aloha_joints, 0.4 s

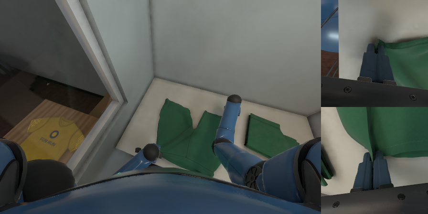R joints 28 22 74 -19 -87 -10, 512 -525 29, -1 -36 -93, 32 89 -34, 6. L joints -52 -21 124 -5 -94 -59, 253 28 26, 16 -6 -99, 93 -33 17, 3. Torso joints 699. Base. Head 0 57. Camera 100 0 811, 54 0 -84, 0 -100 0
[-0.903, -0.370, 2.164, -0.089, -1.644, -1.027, 0.03, 0.486, 0.390, 1.285, -0.327, -1.513, -0.170, 0.07, 0.699, 0.000, 0.000, 0.000, -0.001, 0.999]

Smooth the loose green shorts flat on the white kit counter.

[-0.903, -0.370, 2.164, -0.089, -1.647, -1.027, 0.02, 0.486, 0.391, 1.284, -0.328, -1.513, -0.170, 0.20, 0.699, 0.000, 0.000, 0.000, -0.002, 0.999]
